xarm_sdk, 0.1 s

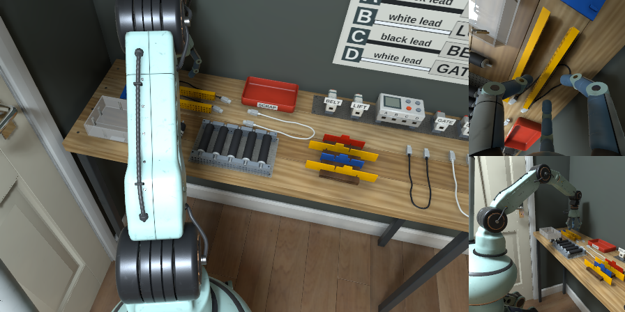R 587 -35 873, -1 -1 -100, 94 -33 0, 52, tips 0 -34 147, 29 17 147, -29 17 147. Base. Camera -276 -68 1612, 60 -10 -80, -12 -99 3
arm.set_servo_cartesian([587.3, -35.4, 873.2, -179.7, 0.4, 70.6])
arm.set_gripper_position(308)
arm.move_thumb(0.0, -34.0, 147.0)
arm.move_index(29.4, 16.7, 147.1)
arm.move_middle(-29.0, 16.8, 146.8)
base.move(0.0, 0.0, 0.0)

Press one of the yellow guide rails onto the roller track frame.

arm.set_servo_cartesian([587.6, -35.3, 870.9, -179.8, 0.4, 70.7])
arm.set_gripper_position(294)
arm.move_thumb(0.0, -30.9, 146.9)
arm.move_index(26.8, 15.1, 147.1)
arm.move_middle(-26.4, 15.3, 146.8)
base.move(-0.1, 0.0, 0.0)
